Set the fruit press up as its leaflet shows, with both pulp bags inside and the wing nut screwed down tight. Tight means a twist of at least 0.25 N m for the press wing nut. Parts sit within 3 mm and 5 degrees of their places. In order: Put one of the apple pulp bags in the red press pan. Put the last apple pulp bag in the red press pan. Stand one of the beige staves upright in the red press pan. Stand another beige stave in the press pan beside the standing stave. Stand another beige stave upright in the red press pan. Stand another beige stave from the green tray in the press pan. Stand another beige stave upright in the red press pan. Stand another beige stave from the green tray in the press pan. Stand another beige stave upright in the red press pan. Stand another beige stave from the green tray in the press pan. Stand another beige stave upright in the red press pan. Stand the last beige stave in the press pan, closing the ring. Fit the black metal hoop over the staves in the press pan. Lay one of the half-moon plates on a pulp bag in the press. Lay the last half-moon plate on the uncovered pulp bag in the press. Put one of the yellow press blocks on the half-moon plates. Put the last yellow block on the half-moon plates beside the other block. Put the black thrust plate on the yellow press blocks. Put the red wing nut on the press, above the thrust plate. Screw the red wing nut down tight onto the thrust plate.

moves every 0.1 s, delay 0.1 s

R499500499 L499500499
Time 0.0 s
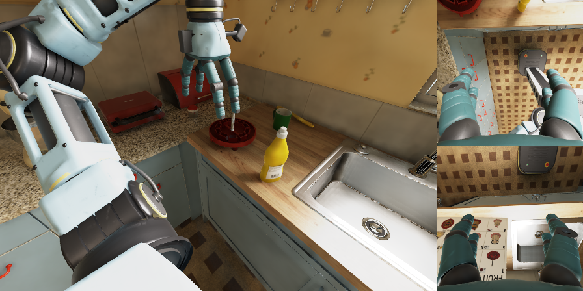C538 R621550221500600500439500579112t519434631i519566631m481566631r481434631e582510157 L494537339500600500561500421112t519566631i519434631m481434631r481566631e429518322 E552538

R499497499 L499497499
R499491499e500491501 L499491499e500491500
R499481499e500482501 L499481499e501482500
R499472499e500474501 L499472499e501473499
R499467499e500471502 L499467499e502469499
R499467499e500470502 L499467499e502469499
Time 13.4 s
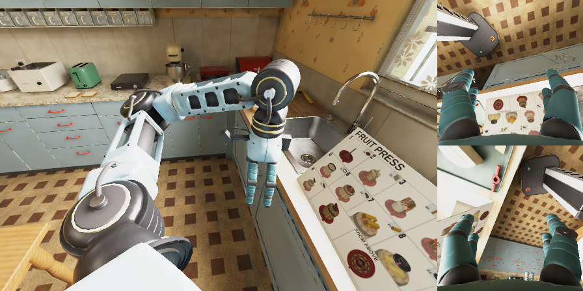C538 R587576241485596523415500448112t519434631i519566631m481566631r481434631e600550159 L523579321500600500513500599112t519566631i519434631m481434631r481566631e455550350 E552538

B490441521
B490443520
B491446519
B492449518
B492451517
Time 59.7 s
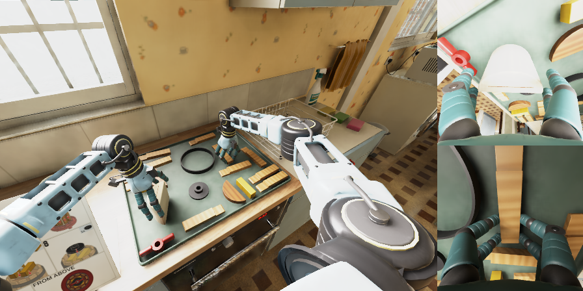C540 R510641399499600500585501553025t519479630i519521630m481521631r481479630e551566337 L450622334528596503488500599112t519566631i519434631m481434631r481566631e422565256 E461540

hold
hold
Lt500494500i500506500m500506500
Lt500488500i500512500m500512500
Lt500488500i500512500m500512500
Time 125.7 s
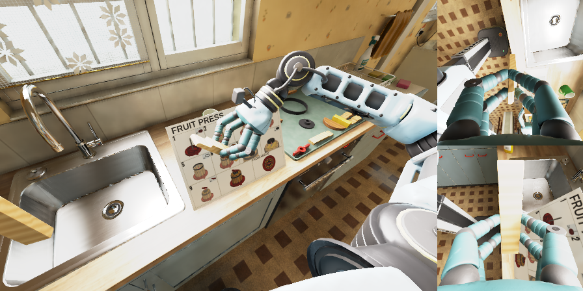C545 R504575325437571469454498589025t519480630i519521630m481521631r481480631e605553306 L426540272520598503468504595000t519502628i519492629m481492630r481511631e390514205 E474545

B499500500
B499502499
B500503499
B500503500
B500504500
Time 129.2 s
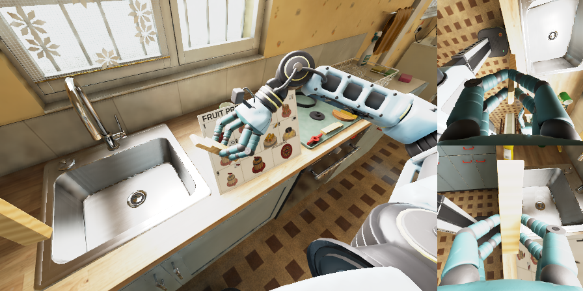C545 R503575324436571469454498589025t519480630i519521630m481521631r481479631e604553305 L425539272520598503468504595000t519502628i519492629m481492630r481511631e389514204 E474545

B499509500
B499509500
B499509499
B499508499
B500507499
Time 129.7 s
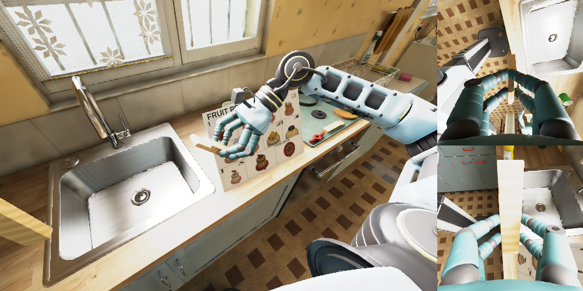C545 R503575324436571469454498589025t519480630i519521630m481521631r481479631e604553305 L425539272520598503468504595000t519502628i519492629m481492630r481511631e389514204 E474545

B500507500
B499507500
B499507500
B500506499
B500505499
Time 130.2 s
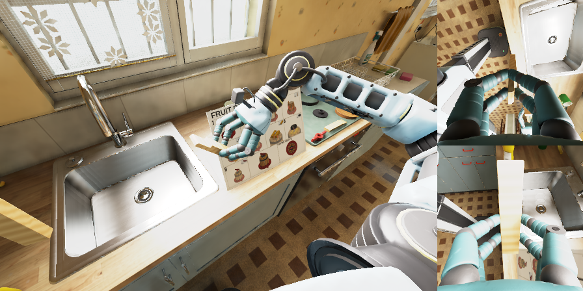C545 R503575324436571469454498589025t519480630i519521630m481521631r481479631e604553305 L425539272520598503468504595000t519502628i519492629m481492630r481511631e389514204 E474545

B499504500
B499504500
B500503500
B500503499
hold
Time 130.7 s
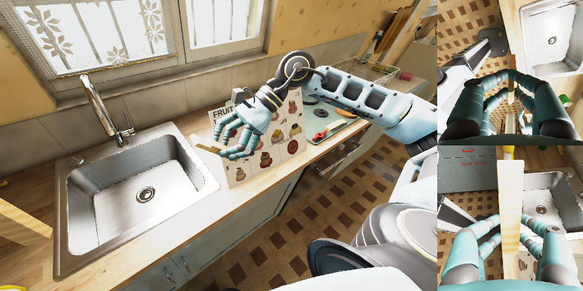C545 R503575324436571469454498589025t519480630i519521630m481521631r481479631e603553305 L425539272520598503468504595000t519502628i519492629m481492630r481511631e388514204 E474545

B500501500
hold
B500504500
B499512499
B498524498
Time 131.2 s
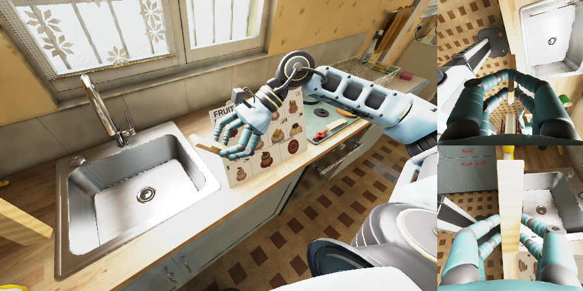C545 R503575324436570469454498589025t519480630i519521630m481521631r481479631e603553305 L425539272520598503468504595000t519502628i519492629m481492630r481511631e388514204 E474545

B496536497
B496546496
B495554496
B495560496
B494563495
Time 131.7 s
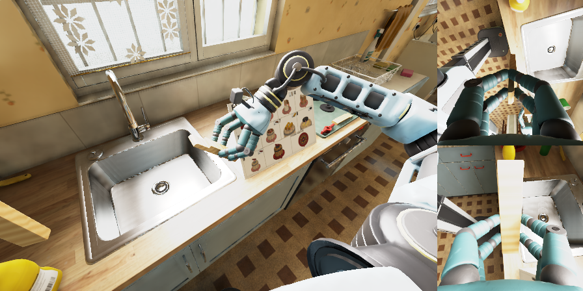C545 R503575324437571469454498589025t519480630i519521630m481521631r481479631e606553307 L425539272520598503468504595000t519502628i519492629m481492630r481511631e391514205 E474545

B495563494
B495561495
B495557496
B495551496
B496542496
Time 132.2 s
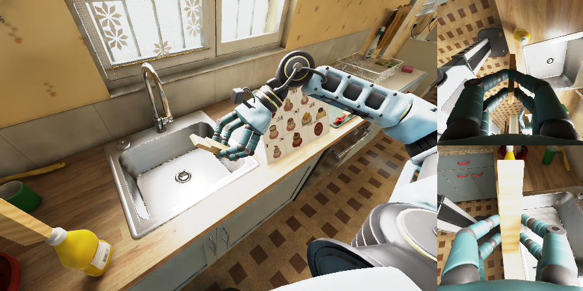C545 R503575324437571469454498589025t519480630i519521630m481521631r481479631e606553307 L425540272520598503468504595000t519502628i519492629m481492630r481511631e392514206 E474545

B497531498
B498519499
hold
hold
hold
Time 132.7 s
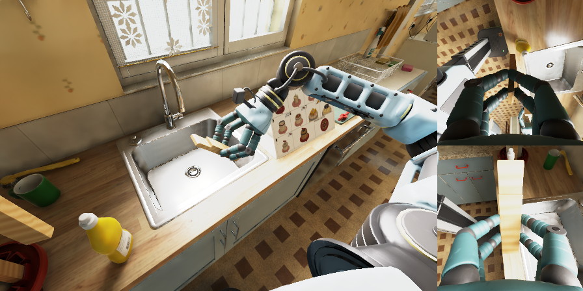C545 R504575325437571469454498589025t519480630i519521630m481521631r481479631e605553305 L426540272520598503468504595000t519502628i519492629m481492630r481511631e390514205 E474545

hold
hold
hold
E509500
E532500
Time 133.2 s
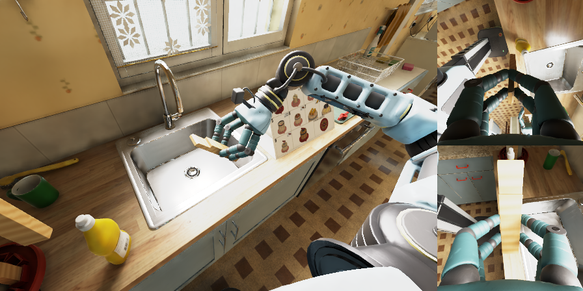C545 R503575324436571469454498589025t519480630i519521630m481521631r481479631e604553305 L425539272520598503468504595000t519502628i519492629m481492630r481511631e389514204 E474545

E566500
E599500
E624500
E635500
E631500
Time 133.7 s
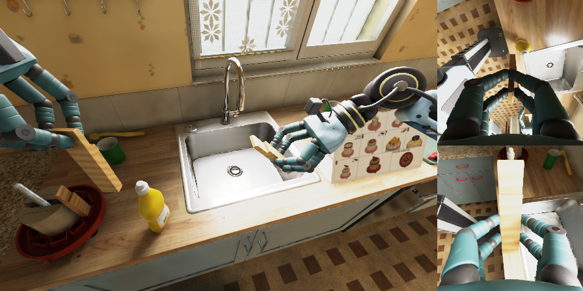C545 R542575314429571498495498600025t519480630i519521630m481521631r481479631e625553255 L449539299519598494510504599000t519502628i519492629m481492630r481511631e387514253 E498545

E612500
E580500
hold
hold
hold
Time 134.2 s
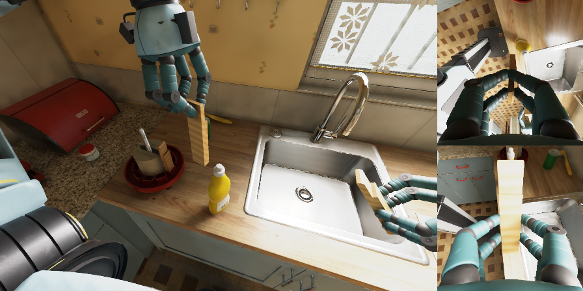C545 R576575285436571531542498591025t519480630i519521630m481521631r481479631e622553194 L487539315514598486555504583000t519502628i519492629m481492630r481511631e410514303 E526545

hold
hold
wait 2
L495500506500502500500
L490501516500506500500
L480503534501512500500
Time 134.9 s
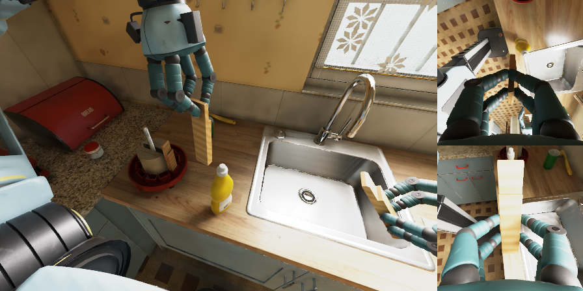C545 R577575284437571532544498590025t519480630i519521630m481521631r481479631e621553193 L487539316514598485557504582000t519502628i519492629m481492630r481511631e411514304 E527545

L471505550501518500500
L462510565501523499500
L457517573501527499500e502516513
L455528576502529500500e504516514
L456538574502530500500e507515515
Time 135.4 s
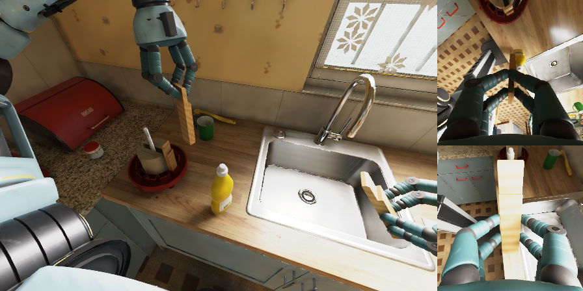C545 R577575284437571532544498590025t519480630i519521630m481521631r481479631e621553193 L475543338511598482577503563000t519502628i519492629m481492630r481511631e411520308 E527545

L458547570502530500500
L461552565501529499500
L467556553501524499500
L474558539501518500500
L482560522
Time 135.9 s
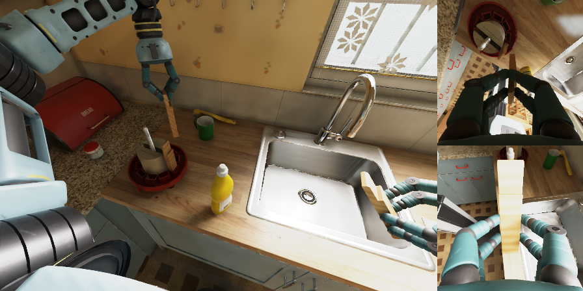C545 R577575284437571532544498590025t519480630i519521630m481521631r481479631e621553192 L460562364506598479595501530000t519502628i519492629m481492630r481511631e414527314 E527545

L488561510
L492562502502502500500
L494561499e489518499
L495553498
L496541498
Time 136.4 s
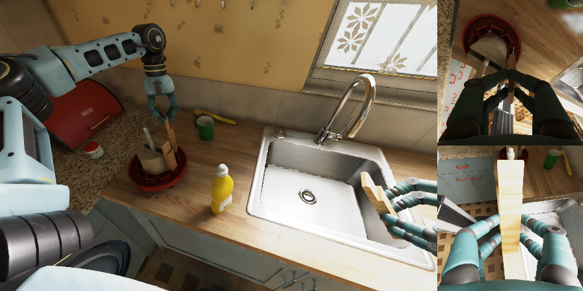C545 R577575284437571532544498590025t519480630i519521630m481521631r481479631e622553192 L456587368504598479597501524000t519502628i519492629m481492630r481511631e412535316 E527545

L497525498
hold
hold
hold
hold
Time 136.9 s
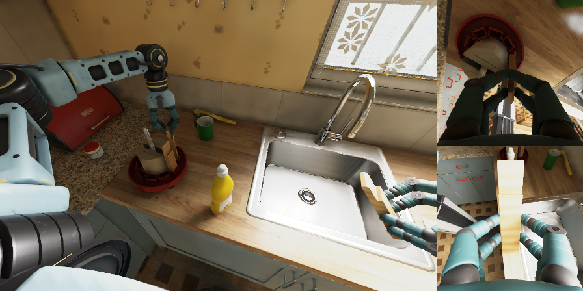C545 R576575284437571532544498590025t519480630i519521630m481521631r481479631e622553192 L455595368504598480597501524000t519502628i519492629m481492630r481511631e410538315 E527545

hold
hold
L501499499
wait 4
L499499498
hold
L498501498501499500500
L498503498
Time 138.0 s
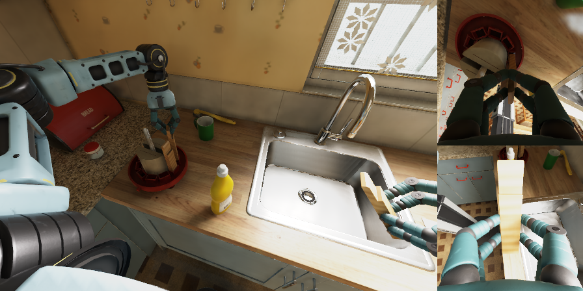C545 R577575284437571532544498590025t519480630i519521630m481521631r481479631e622553192 L455595368504598480597501524000t519502628i519492629m481492630r481511631e410538316 E527545

L499506498
L499507498
L500507499
L500507499
L500507499
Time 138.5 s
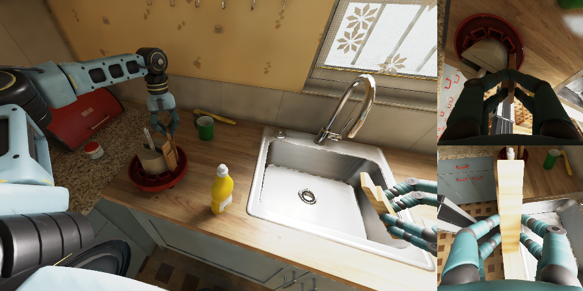C545 R577575284437571532544498590025t519480630i519521630m481521631r481479631e622553192 L455598368504598481597501525000t519502628i519492629m481492630r481511631e409539315 E527545

Rt500519493m500464479r500535480 L500507499
L499507498
L499507498
L499507498
L500507499
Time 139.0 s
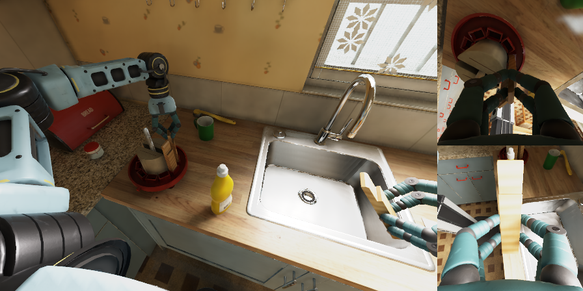C545 R576575284437571532544498590026t519480630i519521630m481521631r481479631e622553192 L455601368504598481597501525000t519502628i519492629m481492630r481511631e409540315 E527545

L500507499
L500506499e501506502
hold
hold
hold
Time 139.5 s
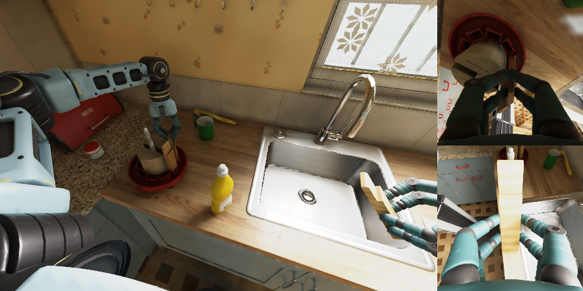C545 R577575284437571532544498590026t519480630i519521630m481521630r481479631e621553192 L455603368504598481597501525000t519502628i519492629m481492630r481511631e409541316 E527545

hold
R498499500
R492498505 Lt500486491i500525484m500528481r500469481
R482497512 Lt500499498i500510494m500513492r500485492
R466494524 Lt500513502i500493501m500494500r500502499
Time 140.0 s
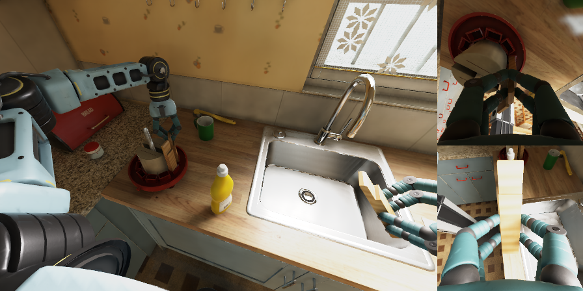C545 R575575285437571532544498590026t519480630i519521630m481521630r481479631e622553193 L455603368504598481597501525000t519503628i519493629m481492630r481511631e409542316 E527545

R453492533500501501500 L499499499t500516503i500488502m500489501r500508500
R453492533 L499491500m500488502r500509501
R461493526 L501481498500501500500t500507501m500491501r500508501
R475495514 L511468491499503498500m500497500r500503501
L524458481498506495500t500506500i500494501m500495500r500505501
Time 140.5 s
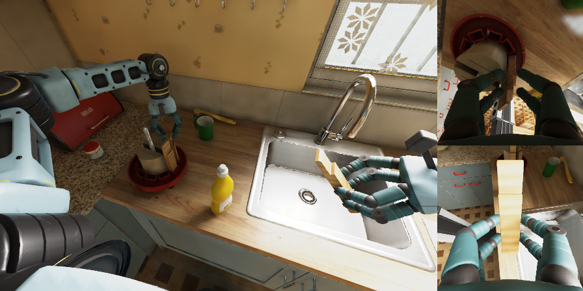C545 R560573296437571532544499590026t519480630i519521630m481521630r481479631e624555209 L455600368504598481597501524021t519519631i519482631m481480631r481520631e409541315 E527545

R496498500 L542455469496511491500t500506500i500493500r500505500
L557457460495515488500m500496500
L567460455495517486500i500497500e514487506
L571461452495518484500e517485507
L572461451495518483500e520485508
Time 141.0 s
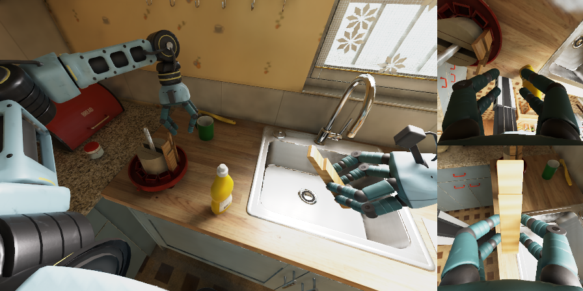C545 R558572297437570532544499590026t519480630i519521630m481521630r481479631e623555213 L474584356513596475599489508034t519525631i519475631m481475631r481525631e411537316 E527545

L571461449495518482500e523485509
L571461449496518482500e525486509
L572462449496517481500e529486510
L572462449497517481500e532486510
L572462450498517480500e536487510
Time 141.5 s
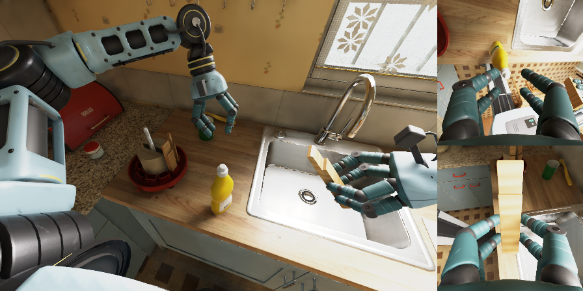C545 R558572297437570532544499590026t519480630i519521630m481521630r481479631e623555213 L500570338526591467594469487034t519525631i519475631m481475631r481525631e420531319 E527545

L571462450498516480500e537489509
L570464451499515480500e538489507
L564472455499513482500e537492506
L556483461499511484500e534495505
L546499469499507489500e529500505
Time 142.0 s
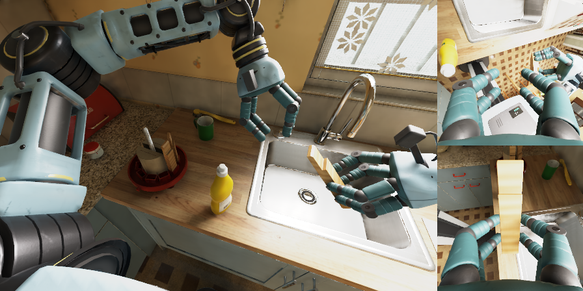C545 R558572297437570532544499590026t519480630i519521630m481521630r481479631e623555213 L530555318540581458577445467034t519525631i519475631m481475631r481525631e434526322 E527545

L537511477
L528518483
L521519488500500498500t500495500i500505500m500505500r500495500
L513514492
L507508495t500495500i500505500m500505500r500495500
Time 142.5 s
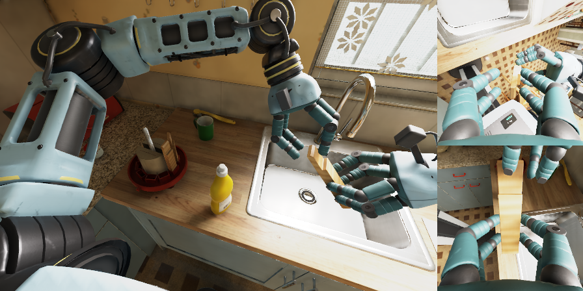C545 R558572297436570532544499590026t519480630i519521630m481521630r481479631e623555213 L544559310543578455571440464030t519523631i519477631m481477631r481523631e444526324 E527545

Lt500495500i500505500m500505500r500495500
Lt500495500i500505500m500505500r500495500
Lt500495500i500505500m500505500r500495500
Lt500495500i500505500m500505500r500495500
Lt500495500i500505500m500505500r500499500
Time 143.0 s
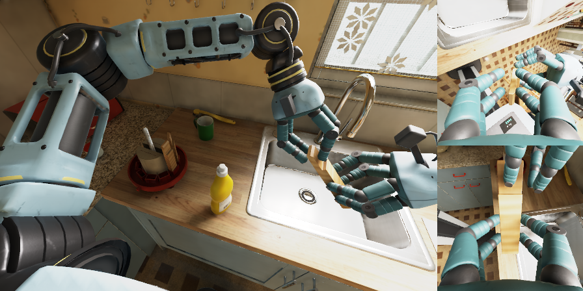C545 R558572297436570532544499590026t519479630i519521630m481521630r481479631e623555213 L545561309544578455571439464015t519515631i519484631m481484631r481517631e445526324 E527545

Lt500495500i500505500m500505500
Lt500495500i500505500m500505500r500501500
Lt500495500i500505500m500505500
Lt500495500i500505500m500505500
Lt500496500i500505500m500505500
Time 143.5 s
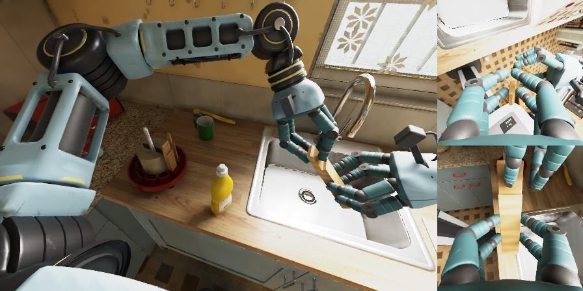C545 R558572297437570532544499590026t519479630i519521630m481521630r481479631e623555213 L545561309544578455571439464000t519507631i519491631m481491631r481517632e445526324 E527545

Lt500497499i500504498m500504498r500494498
Lt500491495i500515492m500515492r500482493
Lt500483489i500527483m500526483r500470485
L498500499t500478485i500533475m500532475r500464477
R499500499 Li500532476m500532476
L497500499t500480487r500465478
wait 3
R500499499t500510497i500481493m500481492r500519492
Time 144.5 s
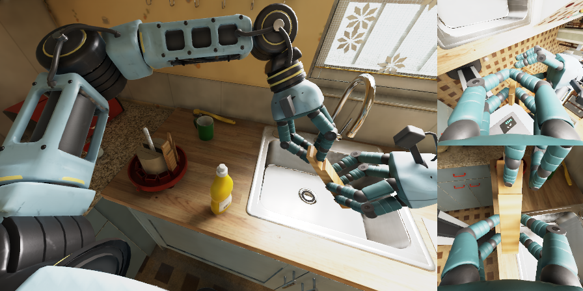C545 R558572297436570532544499590026t519479630i519521630m481521630r481479631e623555213 L545561309544578455571439464000t519504629i519494630m481495630r481514631e445527324 E527545

Rt500501500i500501500m500501500r500501500
Rt500498500i500502500m500502500r500498500
R501498498t500496500i500504500m500504500r500496500
R505494496t500490500i500510500m500510500r500489500
R509489493t500487500i500512500m500512500r500487500
R518483487499500498500t500491500i500509500m500509500r500490500
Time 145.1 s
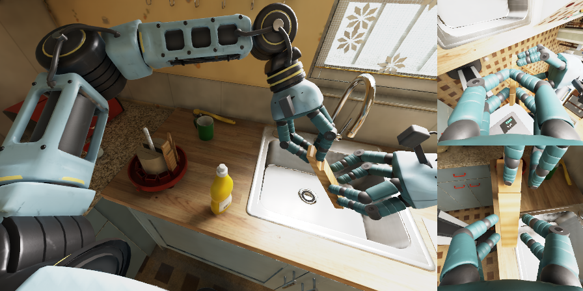C545 R559571297436570532544499590040t519472631i519528631m481528631r481472631e623555212 L545561309544578455571439464000t519504629i519494630m481495630r481514631e445527324 E527545

R525481481497500495500r500495500 L499499500
R530490473492500485500 L496500506500498501500
R532503465487500475500e499485494 L491500514499496503500
R534515458482500465500 L483500529498492507500
R535522454479500459500 L475500544497488510500
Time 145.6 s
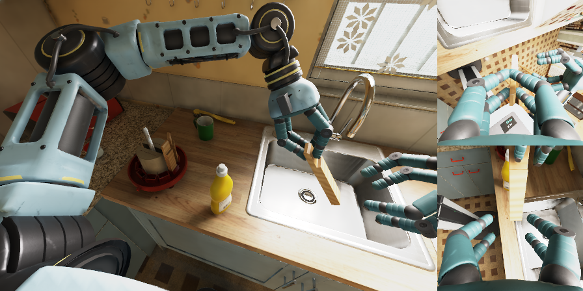C545 R570568288449582526544499590053t519465631i519535631m481534631r481465631e623552207 L544561312544579456573441466000t519504629i519494630m481495630r481514631e444527325 E527545

R534523456479500460500 L467500559496484513500
R530520461481500464500 L462501570496481516500
R522515471486500473500 L459501575496479517500e501497499
R515510480490500481500 L458501577497478517500
R508505488494500489500 L458501577497477517500
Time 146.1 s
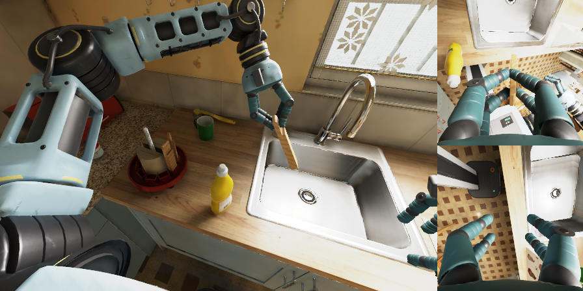C545 R583577272492600504544499590053t519465631i519535631m481535631r481465631e623548207 L531562337538584461588455488000t519504629i519494630m481495630r481514631e442527324 E527545

L456501576498476517500
L450502571498475517500
L441502564498474517500
L430501549499474517500
L421501534500474517500e476495496
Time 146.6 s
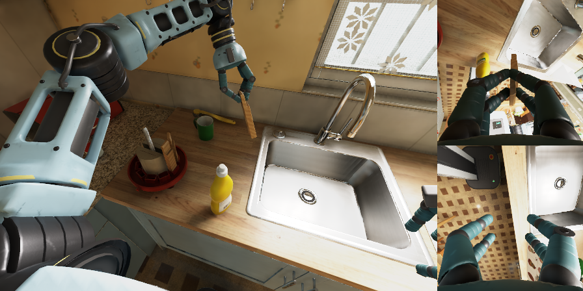C545 R585578270499600500544500590053t519465631i519535631m481535631r481465631e623548208 L511562366530590468595476521000t519504629i519494630m481495630r481514631e446527325 E527545

L414501521500474516500e459493492
L411501513500474515500
L410502509501475514500
L411502508501475514500
R500500499 L413504507501475513500
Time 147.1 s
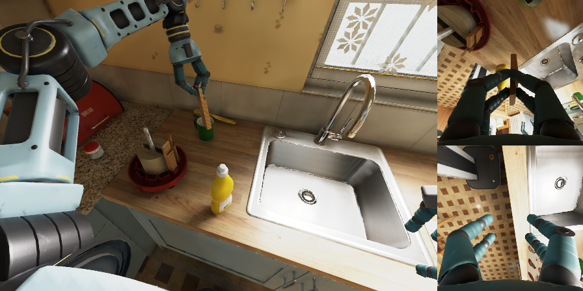C545 R585578270499600500544500590053t519465631i519535631m481535631r481465631e623548208 L478563375521595477584494553000t519504629i519494630m481495630r481514631e431526322 E527545

L418507507501476512500
L433519504501481510500
L451532501501487507500
L470545498501492505500e477516492
L484552496e482518496
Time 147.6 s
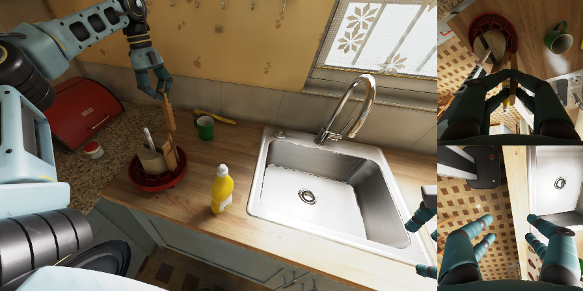C545 R585578270499600500544500590053t519465631i519535631m481535631r481465631e623548208 L450570377514598483567503574000t519504629i519494630m481495630r481514631e416529316 E527545

L492556495e485522498
L496555495500500500500
L497547495
L498536496
L499521497
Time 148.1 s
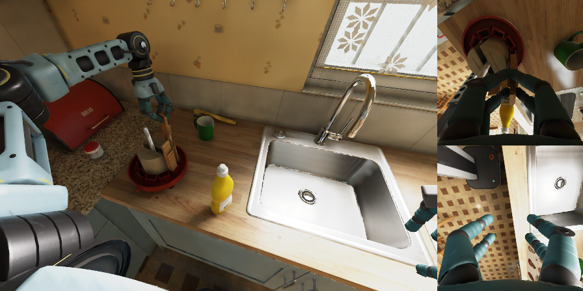C545 R585578270499600500544500590053t519465631i519535631m481535631r481465631e623548208 L447591376513598483566504575000t519504629i519494630m481495630r481514631e409537315 E527545

L499510497
hold
L500500498
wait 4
R501501498 L501498498
hold
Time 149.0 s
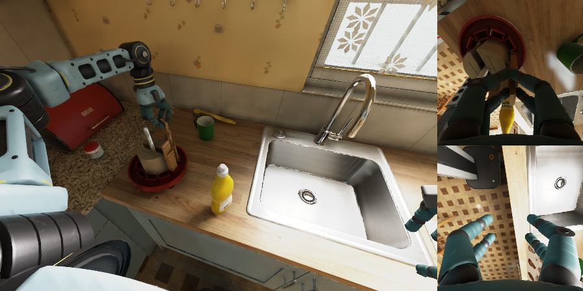C545 R585578270499600500544500590053t519465631i519535631m481535631r481465631e623548208 L447595376513598484566504575000t519504629i519494630m481495630r481514631e408539314 E527545

hold
L501499499
hold
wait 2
L500499497
L500499496502500499500
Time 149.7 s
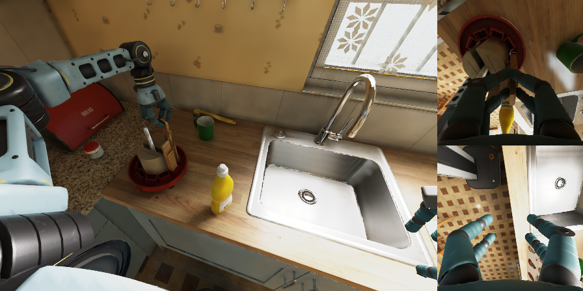C545 R585578270499600500544500590053t519465631i519535631m481535631r481465631e623548208 L447595376513598484566504575000t519504629i519494630m481495630r481514631e408539315 E527545

L499500494502500498500
L499502495502500498500
L499505496
L500506498
L500507499
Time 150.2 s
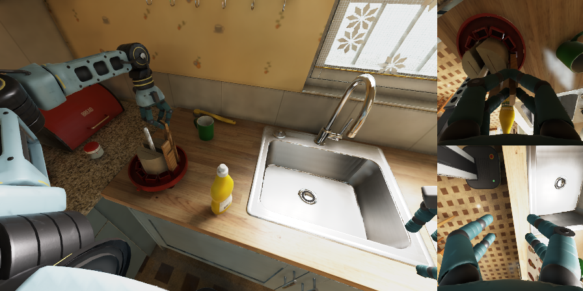C545 R585578270499600500544500590053t519465631i519535631m481535631r481465631e623548208 L447596375515598486566501575000t519504629i519494630m481495630r481514631e406540313 E527545

L500507499
L500507499
L500507498
L500507498
L500507498
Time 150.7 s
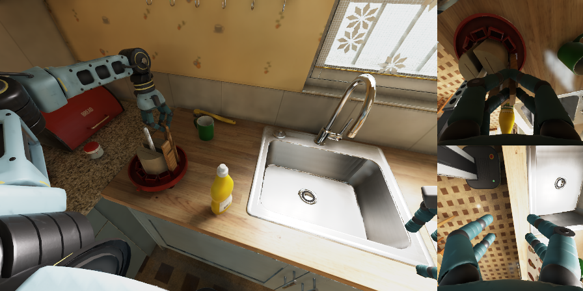C545 R585578270499600500544500590053t519465631i519535631m481535631r481465631e623548208 L447599375515598486566501575000t519504629i519494630m481495630r481514631e406541313 E527545

L500507499
L500507499
L500507499
L500507498
L500506498
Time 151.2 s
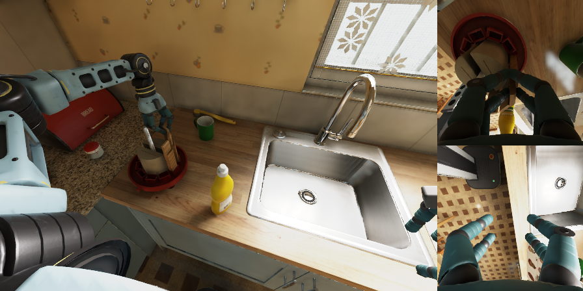C545 R585578270499600500544500590053t519465631i519535631m481535631r481465631e623548208 L447603375515598486566501575000t519504629i519494630m481495630r481514631e406542313 E527545

L500504498
hold
hold
L500500499
hold
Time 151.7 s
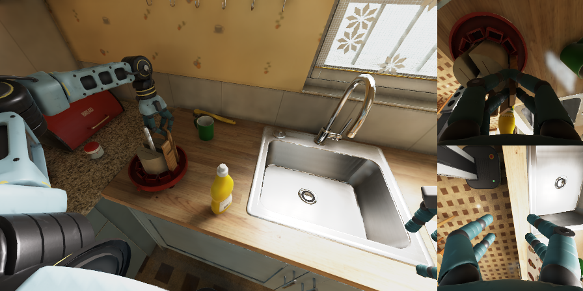C545 R585578270499600500544500590053t519465631i519535631m481535631r481465631e623548208 L447604375515598486566501575000t519504629i519494630m481495630r481514631e406542314 E527545

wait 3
L500500499
Lt500481488i500531478m500530478r500466479
L500499499t500489493i500521486m500520486r500475487
Lt500505499i500501497m500500497r500492496
Lt500515502i500487501m500487501r500504501
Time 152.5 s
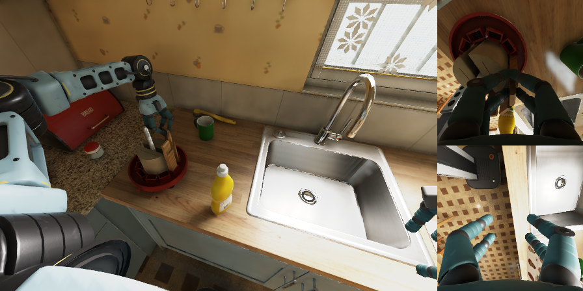C545 R585578270499600500544500590053t519465631i519535631m481535631r481465631e623548208 L447604375515598486566501575000t519505629i519494630m481494630r481514631e406542314 E527545

L500497498i500486502m500486502r500506501
L500490498m500487501r500508501e499502499
L501481497m500494501r500505501
L507469492500503498500m500499500r500501500
L515461484499508497500t500506500i500493500m500496500r500505500
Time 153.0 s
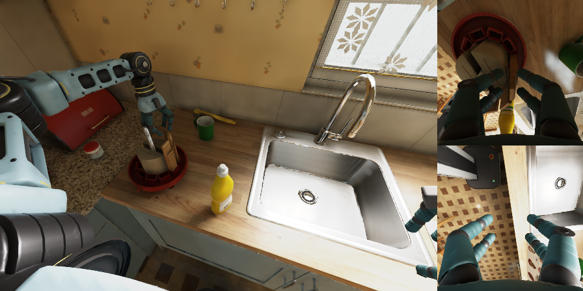C545 R585578270499600500544500590053t519465631i519535631m481535631r481465631e623548208 L447600374515598486566501575021t519519631i519481631m481479631r481520631e406543313 E527545

L529458471499515494500
L542458459499522491500
L551460451498526488500
L555461447498528487500
L556461445499529486500
